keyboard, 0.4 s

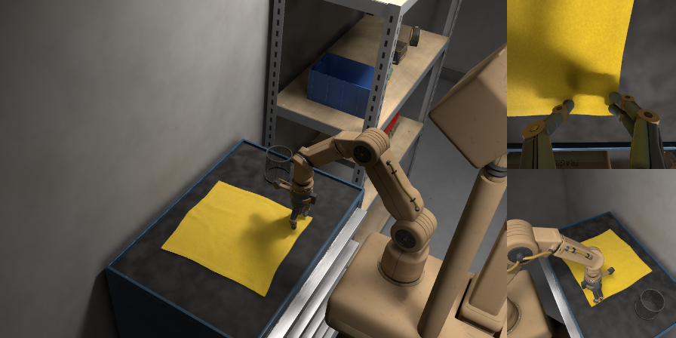R 175 1154 1130, 1 100 3, 46 -3 89, 45, tips 0 -30 122, 10 29 123, -10 29 123. Camera 1176, 2 65 76, 100 -4 0

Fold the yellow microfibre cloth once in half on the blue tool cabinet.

> f5
